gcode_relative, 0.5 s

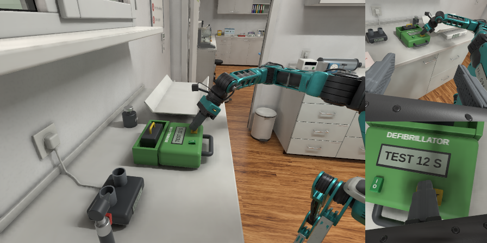R 369 -562 91, 52 -24 -82, -42 -91 0, 0. L 267 94 384, 12 -95 -28, -99 -12 -2, 94. Camera 815 -53 468, -54 -70 -46, -80 61 1

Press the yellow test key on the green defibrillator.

T1 G91 G1 X-12.5 Y6.0 Z64.5 A0.0 B-0.1 C0.0 S40.0
